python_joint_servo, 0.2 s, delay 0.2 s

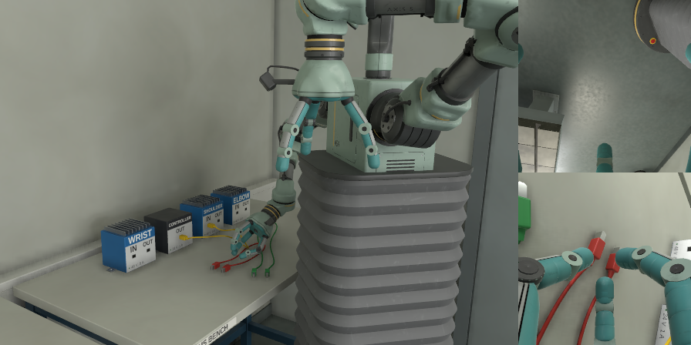R joints 15 73 -84 121 113 38 -20, 329 -275 55, 71 41 -56, 68 -61 41, 24, tips 0 -20 146, 17 10 147, -18 10 146. L joints 8 121 9 119 -90 109 -96, 299 413 484, 0 0 -100, 0 -100 0, 142, tips 0 82 147, 71 -41 147, -71 -41 147. Torso joints 487. Base. Camera 537 1131 627, -19 -96 -22, -98 19 1
right.servo_j([0.266, 1.274, -1.468, 2.106, 1.964, 0.660, -0.352])
right.gripper.move(0.024)
right.move_thumb(0.000, -0.020, 0.146)
right.move_index(0.017, 0.010, 0.147)
right.move_middle(-0.018, 0.010, 0.146)
left.servo_j([0.143, 2.107, 0.162, 2.081, -1.567, 1.904, -1.668])
left.gripper.move(0.142)
left.move_thumb(0.000, 0.082, 0.147)
left.move_index(0.071, -0.041, 0.147)
left.move_middle(-0.071, -0.041, 0.147)
torso.move(0.487)
base.move(0.000, 0.000, 0.000)

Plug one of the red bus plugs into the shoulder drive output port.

right.servo_j([0.314, 1.229, -1.470, 2.059, 2.037, 0.615, -0.383])
right.move_thumb(0.000, -0.021, 0.147)
left.servo_j([0.141, 2.107, 0.162, 2.080, -1.567, 1.903, -1.669])
